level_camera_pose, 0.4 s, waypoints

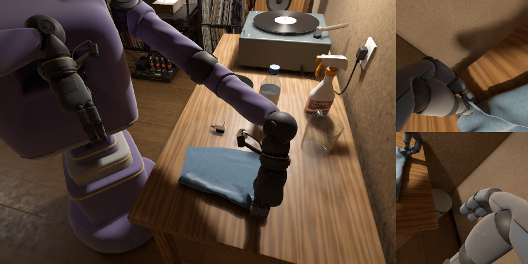R -255 346 400, 0 100 0, 48 0 -87, 83, tips 17 -11 104, 26 92 107, 7 92 107. L 125 527 283, 0 100 3, 22 -3 98, 0, tips 16 -36 107, 26 -45 108, 7 -45 108. Camera 566, -3 69 72, 100 4 0
R436586350500600500548500413083t500500500i500500500m500500500 L531632321500600503522497598000t500500500i500500500m500500500

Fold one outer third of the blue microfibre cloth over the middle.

L532634315501600507517493598000t505466483i500523486m500514493
